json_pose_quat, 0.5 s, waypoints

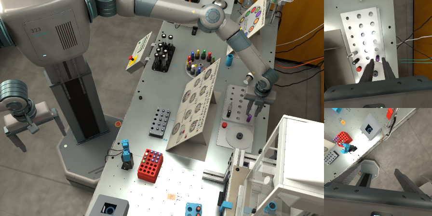R 493 -170 1304, 0 0 -100, 0 -100 0, 128. L 592 717 998, -1 -1 -100, 67 74 -1, 29. Base. Camera 1128 -26 2254, -50 24 -83, 44 90 0
{"right": {"position": [0.493, -0.170, 1.304], "rotation": [0.001, 1.000, 0.000, -0.001], "gripper": 0.128}, "left": {"position": [0.592, 0.717, 0.998], "rotation": [0.002, -0.360, -0.933, 0.004], "gripper": 0.029}, "base": [0.000, 0.000, 0.000]}

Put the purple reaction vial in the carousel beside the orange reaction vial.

{"left": {"position": [0.592, 0.713, 0.967], "rotation": [0.000, -0.361, -0.933, 0.002]}}
